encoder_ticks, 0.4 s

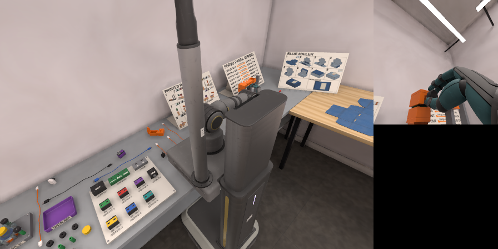R joints 92 88 -1 50 -55 -103 77, 230 -534 204, 100 2 0, 1 -50 87, 13, tips 12 24 104, 20 48 105, 5 52 105. Torso joints 585. Base. Camera -386 402 785, 66 -42 -62, -61 -78 -11
3089,3049,2038,2613,1419,880,2926,13,12,24,104,20,48,105,5,52,105,585,0,0,2048

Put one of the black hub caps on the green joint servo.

3083,3048,2040,2615,1421,883,2921,0,13,36,101,19,42,103,5,46,103,585,0,0,2048
